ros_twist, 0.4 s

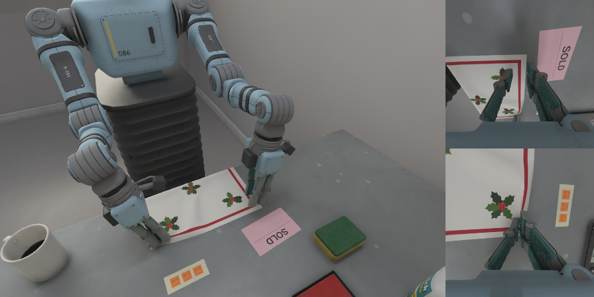R 546 -103 20, 19 25 -95, 98 0 20, 2. L 558 146 49, 6 -19 -98, 100 0 6, 27. Camera 867 -75 504, -71 32 -63, 43 90 -3

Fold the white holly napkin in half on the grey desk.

right_twist: {linear: {x: 0.000, y: 0.000, z: 0.000}, angular: {x: 0.00, y: 0.00, z: 0.00}}
right_gripper: {position: 0.005}
left_twist: {linear: {x: 0.001, y: -0.011, z: -0.054}, angular: {x: 0.00, y: 0.00, z: 0.00}}
left_gripper: {position: 0.027}
